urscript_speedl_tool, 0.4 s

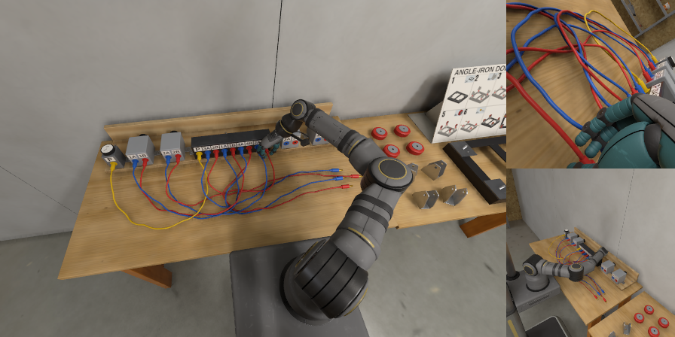R 56 652 526, -2 99 12, -96 1 -29, 15, tips 13 25 104, 20 53 105, 5 52 105. Base. Head -9 55. Camera 1555, 0 82 57, 100 0 0

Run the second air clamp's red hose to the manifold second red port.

speedl(in_tool([0.000, -0.003, -0.001, 0.01, -0.04, -0.59]), a=5)
rq_move(250)
set_thumb([0.000, 0.012, 0.000])
set_index([0.001, -0.010, 0.000])
set_middle([0.000, -0.011, 0.000])
set_base([0.000, 0.000, 0.000])
set_head([0.00, 0.00])
